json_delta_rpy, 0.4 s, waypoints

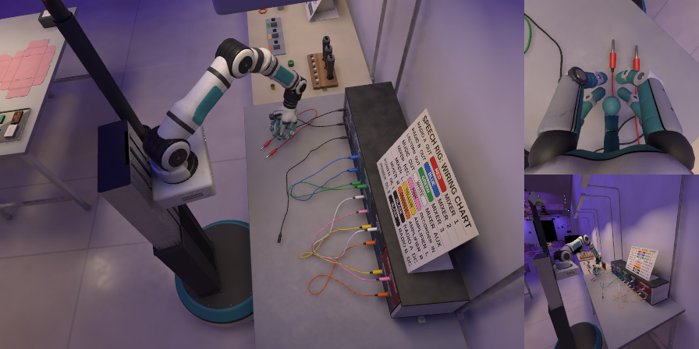R 473 249 938, -40 -22 -89, 36 86 -37, 26, tips 0 -24 147, 23 -8 147, 10 15 146, 12 -17 93, -17 -6 147. Base. Camera 301 -763 2225, 3 54 -84, 96 -24 -13

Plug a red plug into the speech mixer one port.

{"arm": {"position": {"x": -42.9, "y": -20.2, "z": -55.6}, "rotation": {"roll": -5.0, "pitch": 9.7, "yaw": -1.3}, "thumb": {"thumb_x": 0.0, "thumb_y": -0.2, "thumb_z": -0.1}, "index": {"index_x": -0.2, "index_y": 0.0, "index_z": 0.0}, "middle": {"middle_x": 0.0, "middle_y": -0.3, "middle_z": 0.6}, "ring": {"ring_x": -0.5, "ring_y": 0.4, "ring_z": 0.1}, "little": {"little_x": 0.4, "little_y": -0.2, "little_z": 0.2}}}
